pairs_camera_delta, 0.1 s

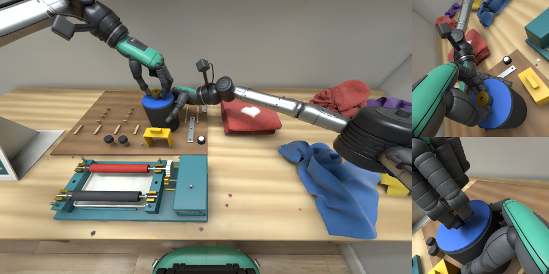R -146 -93 469, -77 63 6, -50 -66 56, 95, tips 15 -11 123, 21 100 126, 4 99 125, -12 97 122, -28 94 107. L -149 -136 410, 0 64 76, -100 -3 2, 26, tips 16 -25 125, 24 -66 125, 6 -67 125, -10 -41 58, -22 -40 53. Base. Head 0 34. Camera 373, 0 -65 -76

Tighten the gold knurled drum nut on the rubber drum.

R: position x=-1 y=+0 z=+0 rotation rx=+0.2 ry=+0.0 rz=+0.0 grip=-15 thumb thumb_x=-3 thumb_y=+38 thumb_z=+0 index index_x=+0 index_y=-27 index_z=+3 middle middle_x=+1 middle_y=-22 middle_z=-1 ring ring_x=+1 ring_y=-7 ring_z=+1 little little_x=+0 little_y=+0 little_z=+0 | L: position x=+1 y=+0 z=+0 rotation rx=-0.3 ry=-18.4 rz=-21.5 grip=+3 thumb thumb_x=+1 thumb_y=+0 thumb_z=+0 index index_x=+0 index_y=-3 index_z=+0 middle middle_x=+0 middle_y=-3 middle_z=+0 ring ring_x=+0 ring_y=+0 ring_z=-1 little little_x=+1 little_y=-1 little_z=+0 | base forward=+0 left=+0 turn_left=+0.0
